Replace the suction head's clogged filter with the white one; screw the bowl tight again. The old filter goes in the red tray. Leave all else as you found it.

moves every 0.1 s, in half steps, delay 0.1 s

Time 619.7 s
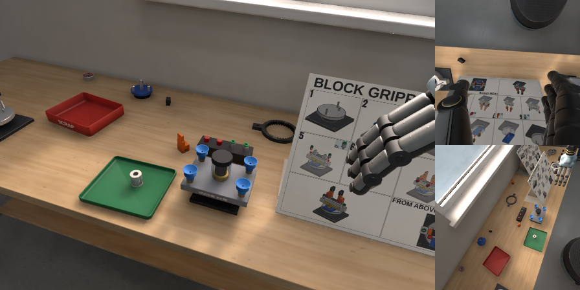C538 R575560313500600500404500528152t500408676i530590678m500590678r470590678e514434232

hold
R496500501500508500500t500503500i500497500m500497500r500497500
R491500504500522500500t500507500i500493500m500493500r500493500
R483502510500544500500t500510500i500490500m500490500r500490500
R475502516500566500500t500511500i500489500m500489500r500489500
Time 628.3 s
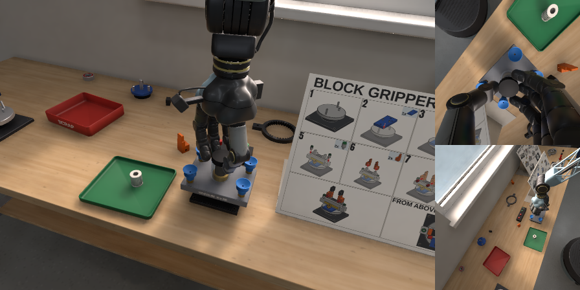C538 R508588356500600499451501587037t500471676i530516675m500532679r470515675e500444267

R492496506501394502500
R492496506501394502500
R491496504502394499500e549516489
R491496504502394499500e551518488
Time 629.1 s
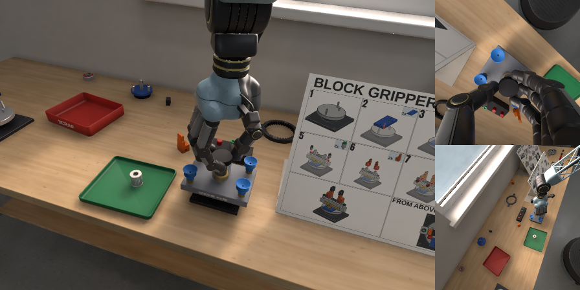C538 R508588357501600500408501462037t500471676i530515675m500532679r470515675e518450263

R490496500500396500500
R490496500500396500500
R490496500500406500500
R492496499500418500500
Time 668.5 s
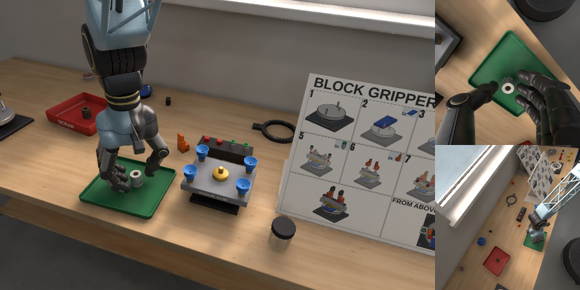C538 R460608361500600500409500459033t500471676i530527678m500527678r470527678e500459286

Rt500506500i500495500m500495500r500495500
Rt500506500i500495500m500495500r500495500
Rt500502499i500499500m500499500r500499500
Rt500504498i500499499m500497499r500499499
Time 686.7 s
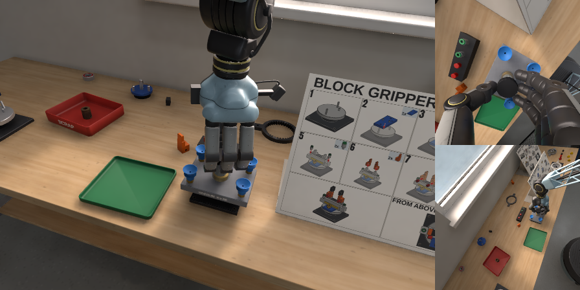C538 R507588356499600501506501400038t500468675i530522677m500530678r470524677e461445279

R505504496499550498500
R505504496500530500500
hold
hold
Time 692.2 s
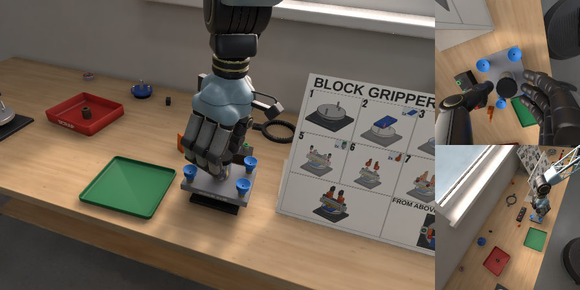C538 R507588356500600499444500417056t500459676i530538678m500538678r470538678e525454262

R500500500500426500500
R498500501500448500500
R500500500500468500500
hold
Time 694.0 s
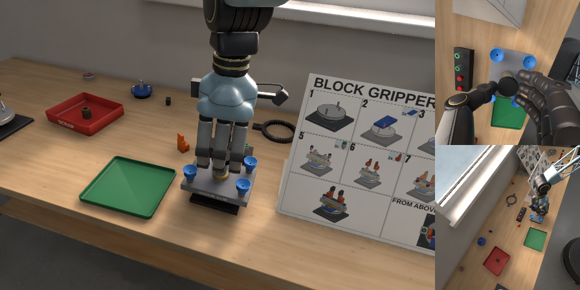C538 R507587357500600499484499401040t500468676i530528677m500531678r470527677e532458260

R499498498500582500500t500509498
R499498498500594500500
R499498498500600500500i500498500r500498500
R499500498500602500500t500510498m500490498e454476509
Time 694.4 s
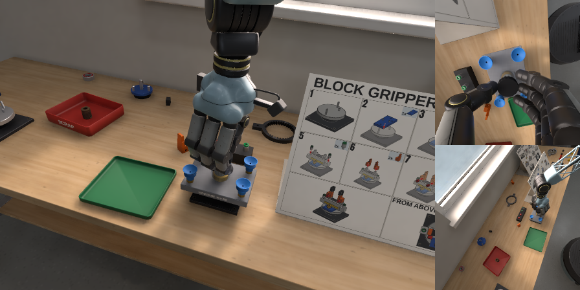C538 R508587357499600500437499422039t500469676i530524677m500531679r470524677e525454261

R499500498500604500500
R499500498500604500500
R499500498497602500500
R497500500498602501500
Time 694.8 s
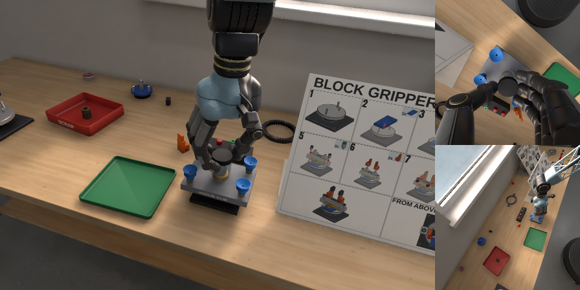C538 R508587357500600500402500482038t500469676i530522677m500531679r470523677e515449263

R497500500500602500500
R497500500500602500500
R497500500498602501500
R497500500498602501500
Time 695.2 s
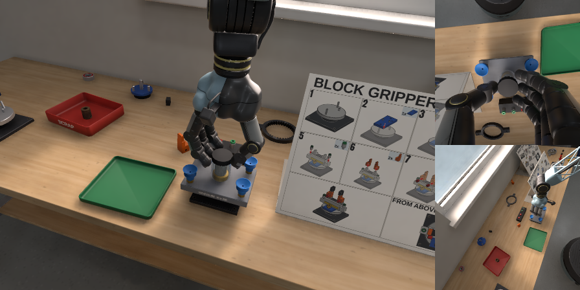C538 R508587356500600500414500551038t500469676i530522677m500531679r470523677e506446265

R497500500500602500500e463492510
R497500500499602498500
R498500501500602500500
R497502502500602500500
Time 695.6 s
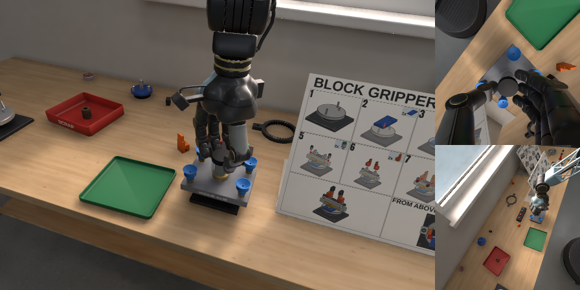C538 R508587356500600500468500595038t500469676i530522677m500531679r470523677e498444267

R498502501500602500500
R498502501500602500500
R500502503500604500500
R500502503500604500500
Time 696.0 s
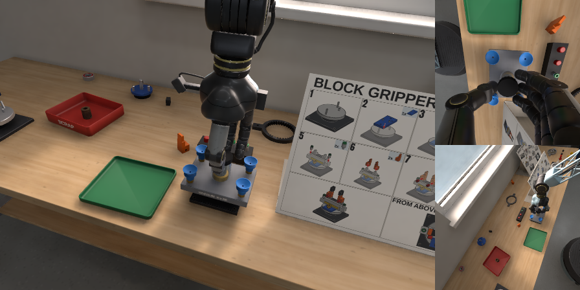C538 R508587356500600500537500593038t500469676i530522677m500531679r470523677e490443269

R500502503498602501500
R501502502500602500500
R501502502500602500500
R501502502499602498500
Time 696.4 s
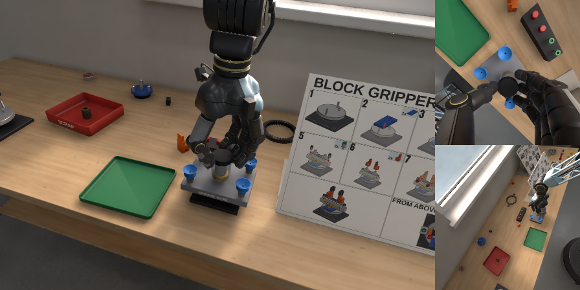C538 R507587356499600500589501545038t500469676i530522677m500531679r470523677e482442272

R502502503497602500500
R502502503500602500500e468504514
R503502500500602500500
R504502499500602500500
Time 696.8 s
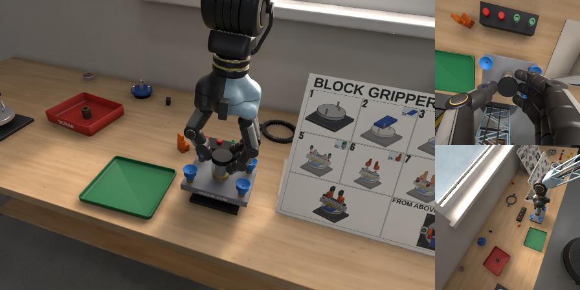C538 R507587356500600500597500476038t500469676i530522677m500531679r470523677e475443274

R503502500499604498500
R504502499499604498500
R504502499500602500500
R504502499498602501500
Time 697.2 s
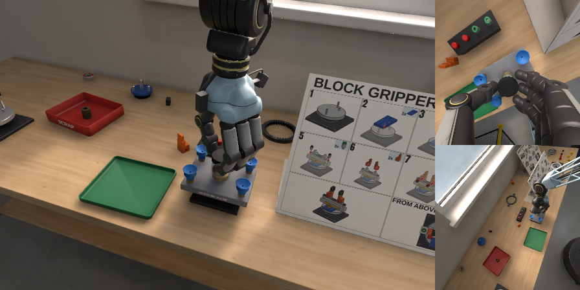C538 R507587357500600500558500418038t500469676i530522677m500531679r470523677e467444277

R503502498498600501500
R503504498499590498500
R503502498499576498500
R503502498499552498500
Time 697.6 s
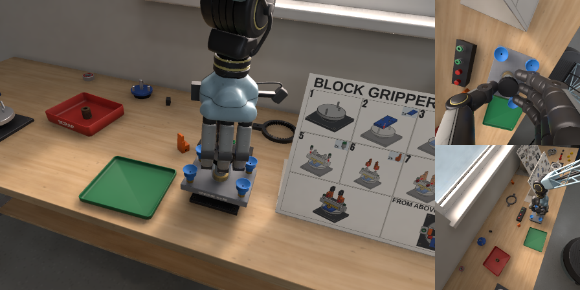C538 R507587357499600500494500400038t500469676i530522677m500531679r470523677e459446280

R505502496500532500500
R502502496500514500500
hold
hold
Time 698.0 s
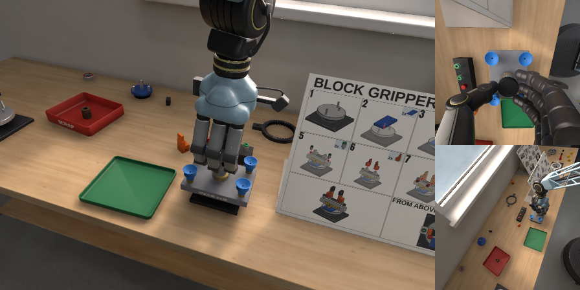C538 R507587357500600500467500406038t500469676i530522677m500531679r470523677e455447281

Rt500507498m500492498
Rt500502499m500497499
Rt500499500m500501500
R503502498500496500500i500501500r500501500
R503502498500492500500t500499500i500502500m500501500r500502500
R503502498500488500500m500501500
R500502497500474500500t500497500i500504500m500503500r500504500e516496495
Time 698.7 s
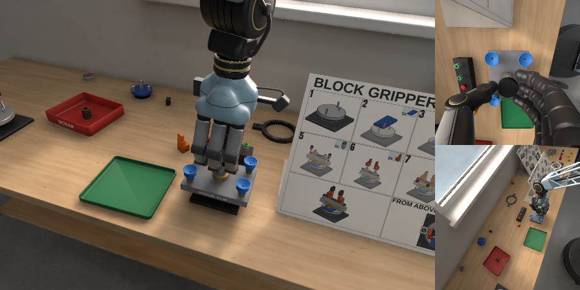C538 R507587357500600500469500405042t500468676i530523677m500533679r470523677e456447281

R499502498500456500500t500493500i500510501m500506500r500509501
R500500500500430500500t500489499i500513501m500508499r500513501
R500498500500410500500t500492500i500511501m500505499
R500498500500398500500t500496500m500501500
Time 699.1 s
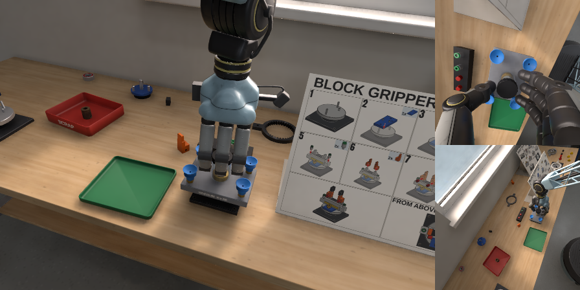C538 R507588356500600500497500400052t500462676i530531678m500538679r470531677e460446280

R500500500500396500500t500500501i500503500m500499500r500503500
R500500500500396500500t500501500i500502500
R500498500500396500500
R500498500501396502500
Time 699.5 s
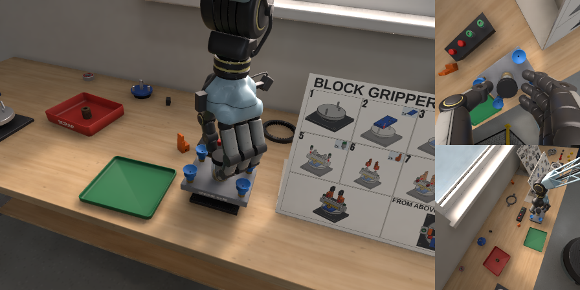C538 R507588356500600499564500423057t500459676i530538678m500539678r470538678e468444277

R500500500501396502500
R500500500501396502500
R500500500500396500500
R500498500502396499500e545496484
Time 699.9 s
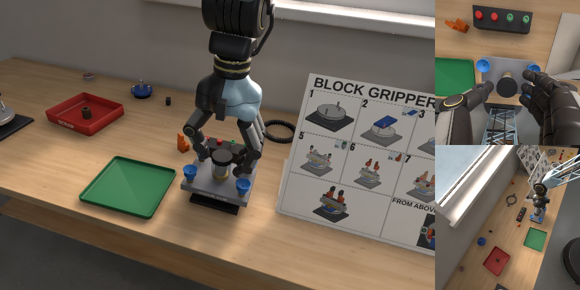C538 R507588356500600499599500485056t500459676i530538678m500539678r470538678e475443275

R500500500502396499500
R500498500501396502500
R499500498498396501500
R500500500500396500500
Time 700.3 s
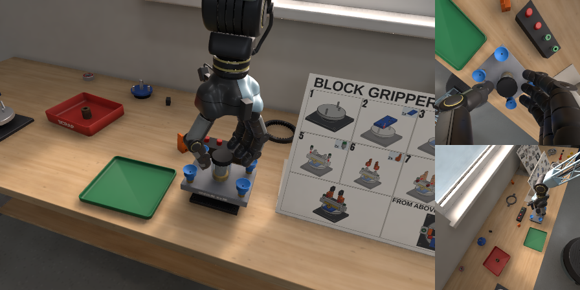C538 R507588356500600500584500554056t500459676i530538678m500539678r470538678e484443272

R500500500500396500500
R500498500501396502500
R500500500500396500500
R502500499500396500500
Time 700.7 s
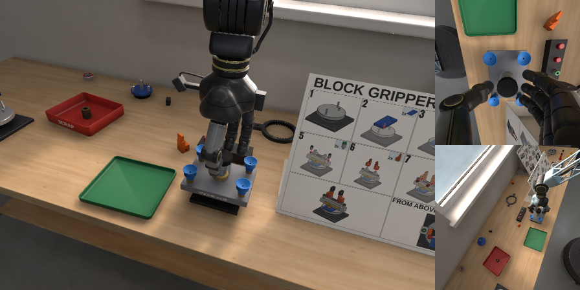C538 R507588356500600500526500596056t500459676i530538678m500539678r470538678e491443270

R500500500500396500500
R500500500500396500500
R500500500500396500500
R499500498500396500500
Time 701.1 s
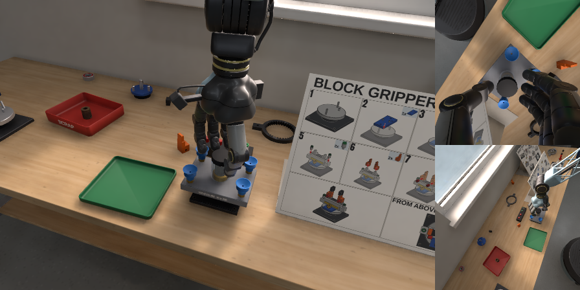C538 R508588356500600500456500590056t500459676i530538678m500539678r470538678e499444267

R500500500500396500500
R500500500500396500500
R500500500500396500500e553518488
R500500500500398500500
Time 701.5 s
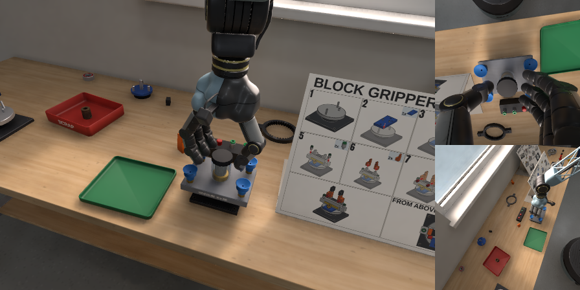C538 R507588356500600500407500537056t500459676i530538678m500539678r470538678e508446265

R500500500501398502500
R498500501501396502500
R500500500500396500500
R500500500500396500500
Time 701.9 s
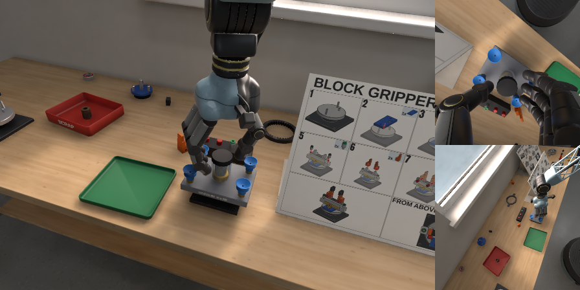C538 R507588356500600500406500467056t500459676i530538678m500539678r470538678e518450263

R500500500500396500500
R500500500500398500500
R500500500500410500500
R498500501500424500500
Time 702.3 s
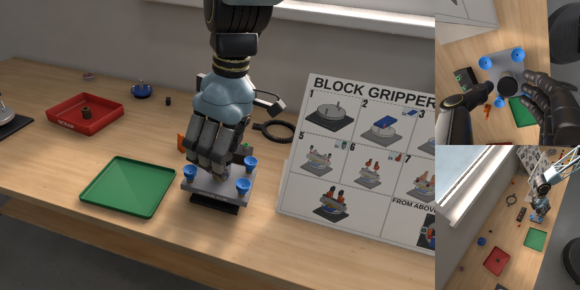C538 R508588356500600499451499413056t500459676i530538678m500539678r470538678e528455261

R499500498500448500500
R500500500501470502500
R500500500501488502500
R500500500500496500500
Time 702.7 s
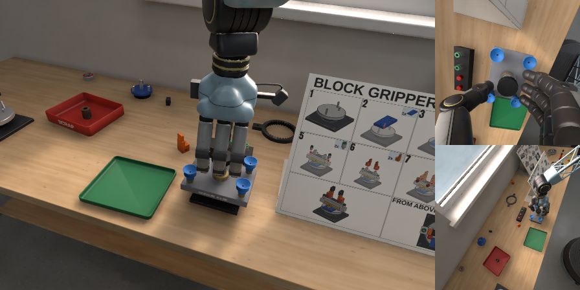C538 R507588356500600500489499401056t500459676i530538678m500539678r470538678e533459260

hold
hold
hold
Rt500504500i500497500m500496500r500497500
R500500500t500507500i500493500m500492500r500494500
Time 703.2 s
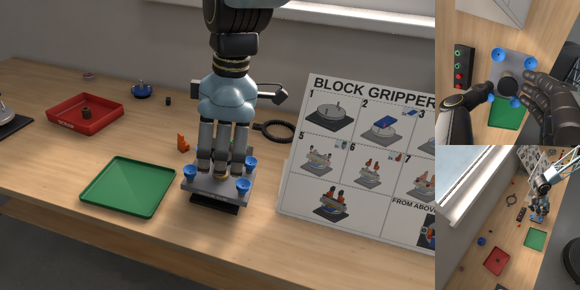C538 R508588356500600500491499400056t500459676i530538678m500539678r470538678e533459260

R501500502500502500500t500510500i500490500m500489500r500490500
Rt500512500i500489501m500488500r500489501
R500500500500502500500t500512500i500488500m500493500r500489500
R500500500500504500500t500505500i500489500m500500499r500489500
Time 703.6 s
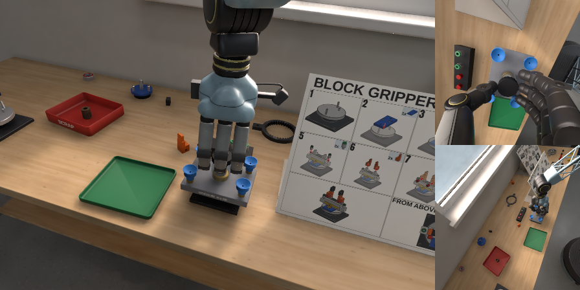C538 R508588356500600499490499400040t500468676i530528678m500531679r470528678e533459260

R500500500500510500500t500507498i500499499m500493498r500499499
R500502500500518500500t500514494i500498498m500488496r500498498
R499500498500538500500t500521492i500497497m500484496r500497497
R499500498500560500500
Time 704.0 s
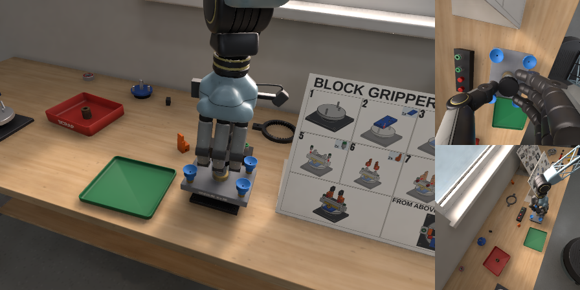C538 R508588357500600500481500402038t500470676i530522677m500532679r470522677e532459260

R499500498500582500500t500521493i500494499m500482496r500494499
R499500496500594500500e459474505
R498500497500602500500
R498500497500604500500r500499500
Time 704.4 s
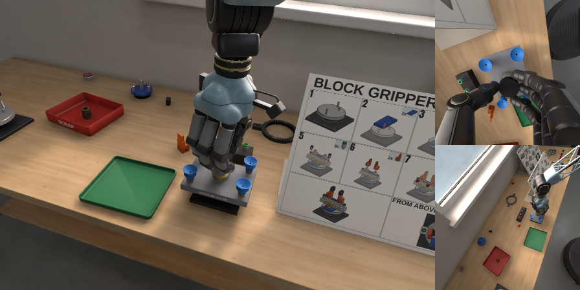C538 R508588357500600500431500427037t500472676i530516675m500533679r470516675e525454262

R496500498500604500500
R496500498500602500500
R496500498500604500500
R494500499500606500500
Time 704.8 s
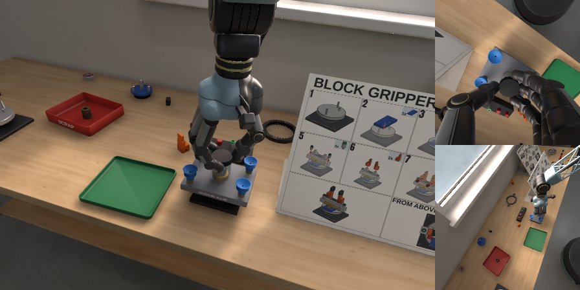C538 R508588357499600500401499490037t500472676i530516676m500533679r470516675e516450263

R496500501500608500500
R494500502499608498500
R494500502497608500500i500500499m500480495
R495500504500606500500
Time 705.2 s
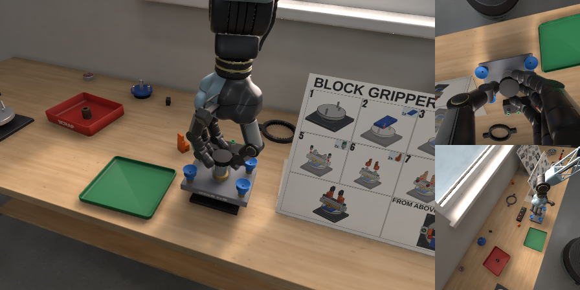C538 R508588356500600500420500560037t500472676i530516676m500533679r470516675e506446266

R496500505500604500500e463492510
R496500505500602500500
R498502507500604500500
R498500507500604500500
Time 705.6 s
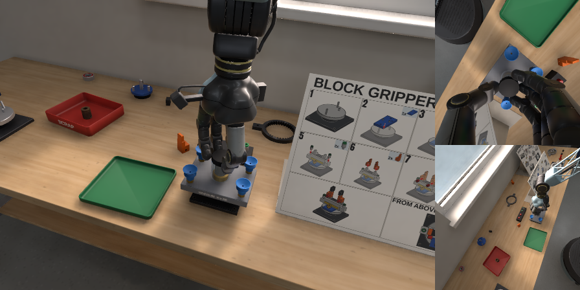C538 R508588356499600500478500598037t500472676i530516675m500532679r470516675e499444267

R498500507499604498500
R500502507499602498500
R500502507500602500500
R502502506500604500500
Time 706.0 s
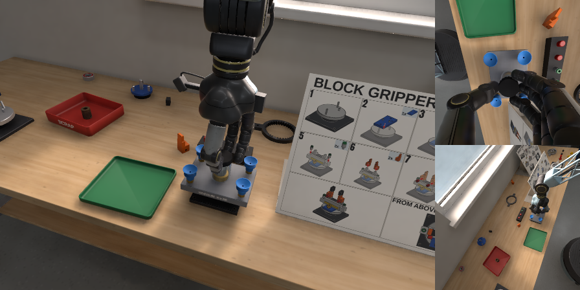C538 R507588356500600499547501588037t500472676i530516675m500532679r470516675e490443270

R505502506500604500500
R505502506499604498500
R506502505500604500500
R506502505500604500500
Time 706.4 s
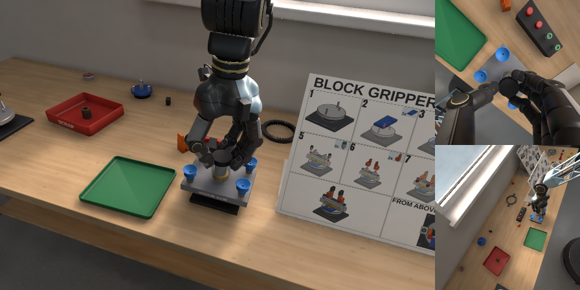C538 R507588356500600499593501536037t500472676i530516675m500532679r470516675e482443272

R507502502500604500500
R507502502499604498500e468504514
R508502501499604498500
R508502501500604500500
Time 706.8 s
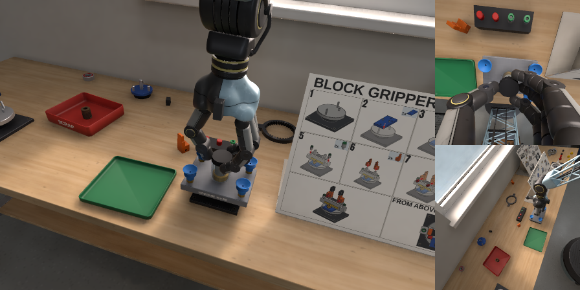C538 R507588357500600499594500466037t500472676i530516675m500532679r470516675e474443275

R507502500500598500500
R509502498500590500500
R508502497500576500500
R508502497500564500500
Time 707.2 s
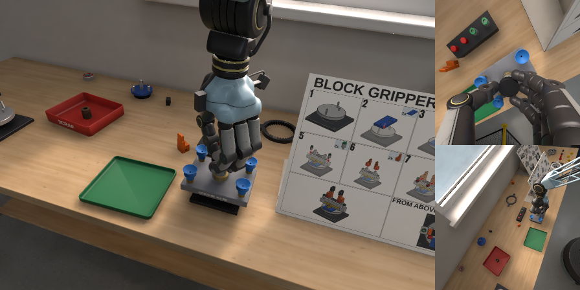C538 R507588357499600500555500416037t500472676i530516675m500532679r470516675e468444277

R508502497500552500500
R508502497499544498500
R506502495500536500500
R506502495500534500500
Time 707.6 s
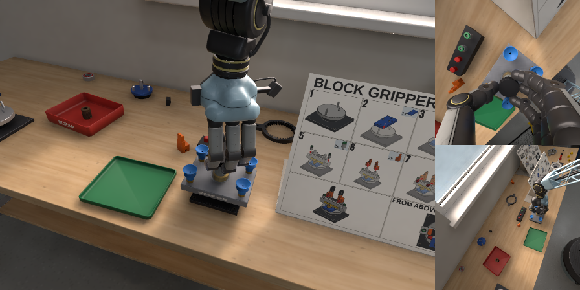C538 R507588357500600500524500403038t500472676i530516675m500533679r470516675e463445279

R506502495500528500500
R502500499500498500500
hold
hold
